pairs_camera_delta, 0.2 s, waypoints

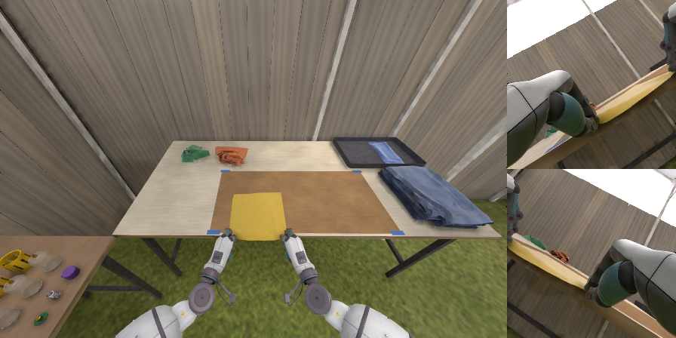R 136 307 760, -19 -5 98, -15 -99 -8, 0, tips 18 49 153, 28 59 154, 5 61 155. L -93 307 761, 18 -5 98, -16 98 8, 0, tips 19 -49 153, 29 -55 152, 5 -63 155. Base. Head 0 42. Camera 1549, 0 -74 -67

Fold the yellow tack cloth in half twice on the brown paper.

R: position x=+0 y=-3 z=-1 rotation rx=-0.2 ry=-0.1 rz=+0.1 thumb thumb_x=+6 thumb_y=+26 thumb_z=-11 index index_x=+1 index_y=-16 index_z=-7 middle middle_x=+1 middle_y=-9 middle_z=-5 | L: position x=+0 y=-3 z=-1 rotation rx=-0.2 ry=+0.1 rz=-0.1 thumb thumb_x=+6 thumb_y=-28 thumb_z=-12 index index_x=+0 index_y=+12 index_z=-6 middle middle_x=+1 middle_y=+11 middle_z=-6 | head pan=+0.0 tilt=-0.1
